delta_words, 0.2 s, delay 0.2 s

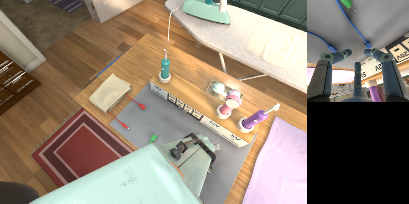R 161 592 104, 33 92 23, 38 -35 86, 36, tips 0 -26 146, 22 13 147, -23 12 147. Base. Camera 661, -3 89 45, 100 3 0

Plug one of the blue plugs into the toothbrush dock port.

R right 1 near 15 tipaway 8 cw 14 close 2t500501500i499500500m501500500
